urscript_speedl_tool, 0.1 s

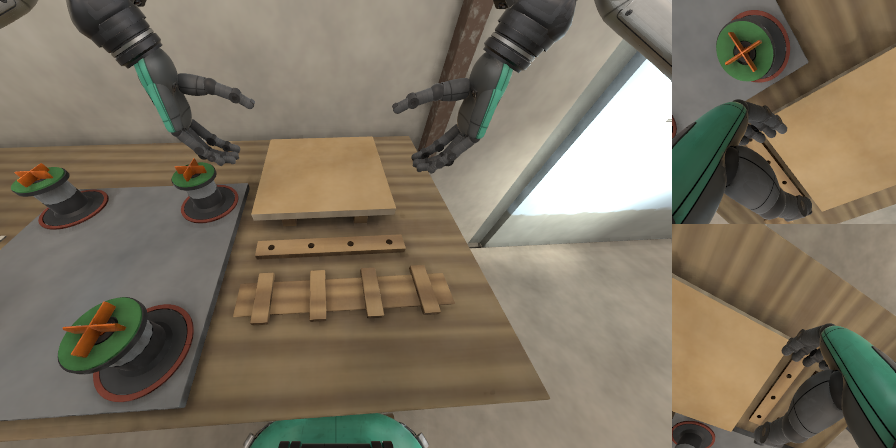R 126 187 359, -86 51 7, 51 86 -4, 86, tips 15 -4 124, 21 96 125, 4 98 125, -12 98 122, -28 97 106. L -170 186 383, 84 51 16, 51 -86 10, 79, tips 15 -1 124, 21 -93 126, 4 -97 125, -12 -97 121, -28 -98 106. Base. Head 0 32. Camera 369, 0 76 65, 100 0 0

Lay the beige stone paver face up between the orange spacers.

speedl(in_tool([0.095, 0.001, 0.020, -0.18, 0.00, -0.02]), a=5) # right
rq_move(84) # right
set_thumb([0.000, 0.035, 0.000]) # right
set_index([0.000, -0.030, -0.001]) # right
set_middle([0.000, -0.045, 0.000]) # right
set_ring([0.000, -0.045, 0.000]) # right
set_little([0.000, -0.037, 0.006]) # right
speedl(in_tool([0.097, -0.005, 0.018, 0.19, 0.00, 0.00]), a=5) # left
rq_move(92) # left
set_thumb([0.001, -0.020, 0.001]) # left
set_index([0.000, 0.015, 0.001]) # left
set_middle([0.000, 0.041, 0.000]) # left
set_ring([0.000, 0.045, 0.000]) # left
set_little([-0.001, 0.026, 0.019]) # left
set_base([0.000, 0.000, 0.00])
set_head([0.00, 0.00])
